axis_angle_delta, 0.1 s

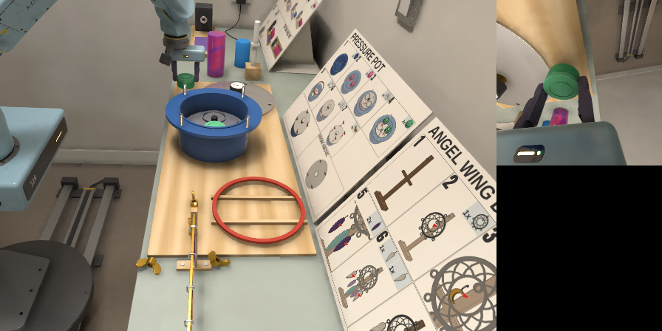R 482 290 76, 0 0 -100, -100 0 0, 49. Base. Camera 565 -737 549, 11 79 -60, 99 -8 8

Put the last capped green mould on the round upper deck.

position: 0.3 -0.9 3.5; rotation: -0.63 0.77 -0.04 0.2; gripper: 3.9
base: 0.0 0.0 0.0
